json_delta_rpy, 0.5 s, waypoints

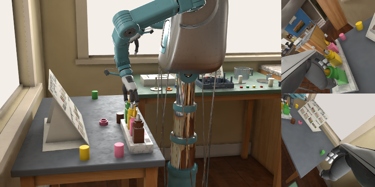R 299 -449 278, 0 0 -100, 87 50 0, 35, tips 16 22 124, 21 72 126, 4 72 125. L 288 183 125, 0 0 -100, 53 -85 1, 39, tips 15 -15 124, 22 -70 126, 4 -69 125. Base. Camera 233 1664 588, 0 -96 -26, -100 -1 1

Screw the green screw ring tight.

{"right": {"position": {"x": 0.0, "y": 0.1, "z": 0.1}, "rotation": {"roll": 0.0, "pitch": -0.1, "yaw": -0.1}, "grip": 0.37, "thumb": {"thumb_x": 0.2, "thumb_y": -0.9, "thumb_z": 0.0}}, "left": {"position": {"x": -1.7, "y": -0.7, "z": 0.0}, "rotation": {"roll": -0.1, "pitch": 0.4, "yaw": 39.1}, "grip": 0.57, "thumb": {"thumb_x": 0.9, "thumb_y": 2.5, "thumb_z": 0.0}, "index": {"index_x": -0.9, "index_y": -13.6, "index_z": -0.8}, "middle": {"middle_x": 0.0, "middle_y": -10.8, "middle_z": 0.0}}, "base": {"forward": 0.0, "left": 0.3, "turn_left": 0.0}}
